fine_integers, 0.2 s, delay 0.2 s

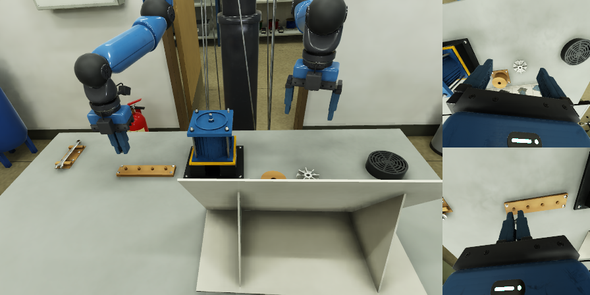R 494 -333 87, 0 -1 -100, -1 100 -1, 9. L 460 171 169, 0 0 -100, 34 94 0, 94. Camera 1042 -4 525, -78 -7 -63, -5 100 -6
49366,-33252,8709,-84,31388,-82,907,45959,17081,16904,-5382,-30944,11,9400

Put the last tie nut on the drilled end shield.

48753,-29611,12219,-1895,31396,23,677,45968,17111,16906,-5383,-30947,15,9400
